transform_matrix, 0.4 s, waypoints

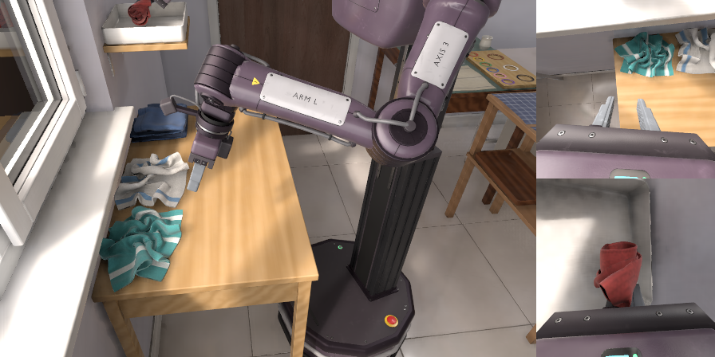R 532 -645 1173, 67 -22 -71, 67 -22 71, 10. L 536 112 1058, 33 -9 -94, -41 -91 -6, 38. Base. Camera 633 753 1577, -29 -72 -64, -93 37 0
right matrix: 0.311 0.671 0.673 0.532 0.950 -0.219 -0.221 -0.645 -0.001 0.708 -0.706 1.173; gripper: 0.010
left matrix: 0.848 -0.412 0.335 0.536 -0.407 -0.909 -0.086 0.112 0.340 -0.063 -0.938 1.058; gripper: 0.038
base: 0.000 0.000 0.000

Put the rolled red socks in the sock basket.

right matrix: 0.311 0.673 0.671 0.534 0.950 -0.220 -0.220 -0.645 0.000 0.706 -0.708 1.162; gripper: 0.005
left matrix: 0.848 -0.412 0.335 0.536 -0.408 -0.909 -0.086 0.112 0.340 -0.064 -0.938 1.058
